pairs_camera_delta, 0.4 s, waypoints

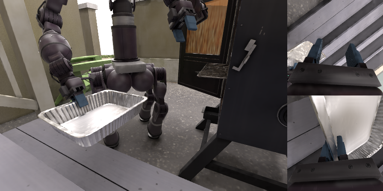R -258 38 587, 48 88 2, 68 -36 -64, 13. L 160 -237 533, 22 96 -19, 37 -26 -89, 60. Camera 715, -3 -93 -36

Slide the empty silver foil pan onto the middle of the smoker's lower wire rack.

R: position x=-3 y=-13 z=+2 rotation rx=+0.9 ry=-0.1 rz=+0.3 grip=-13 | L: position x=-1 y=-10 z=+0 rotation rx=+0.9 ry=-0.1 rz=+0.3
